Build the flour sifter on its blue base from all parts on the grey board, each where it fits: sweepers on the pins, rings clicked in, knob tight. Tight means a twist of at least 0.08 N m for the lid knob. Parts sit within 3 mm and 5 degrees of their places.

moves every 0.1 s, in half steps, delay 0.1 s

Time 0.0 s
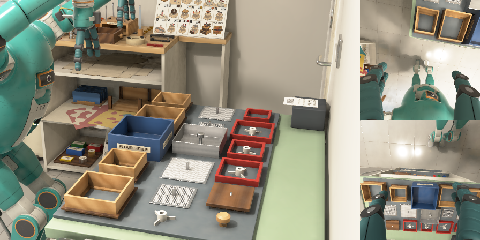C522 R434600610500600500513500599126t500425646i512574647m488574647e380578571 L453592702501600501486501401126t500575645i512426647m488426647e440568766

hold
B501499500
B504495499
B508490497
B512485496
B516481495
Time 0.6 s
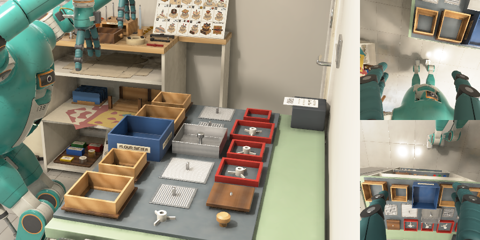C522 R435600608500600500514500599126t500425646i512574647m488574647e381578569 L454592700501600501486501401126t500575645i512426647m488426647e441568764

B520477494
B522473493
B525470492
B527467492
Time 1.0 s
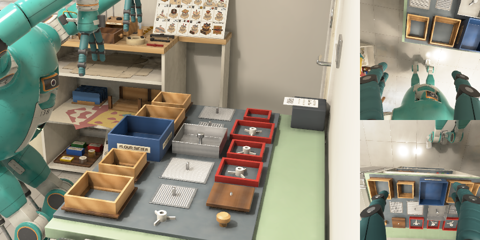C522 R440600595500600500515500599126t500425646i512574647m488574647e385578558 L461592688501600501484501401126t500575645i512426647m488426647e449568751

B529465491
B530463490
B531462490
B532462490
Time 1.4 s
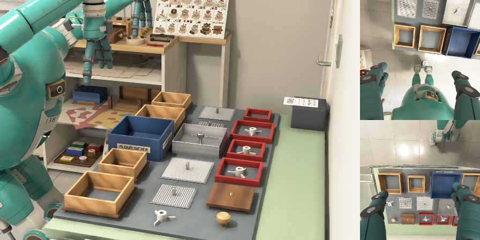C522 R447600576500600500518500598126t500425646i512574647m488574647e391578540 L471592668501600501482501402126t500575645i512426647m488426647e460568732

B531462490
B530463491
B529465491
B527468492
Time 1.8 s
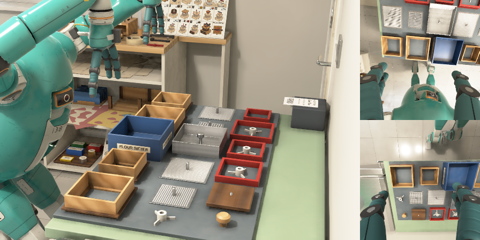C522 R455600555500600500521500598126t500425646i512574647m488574647e397578521 L481592645501600501479501402126t500575645i512426647m488426647e472568710

B525471492
B522473493
B519477494
B515481495
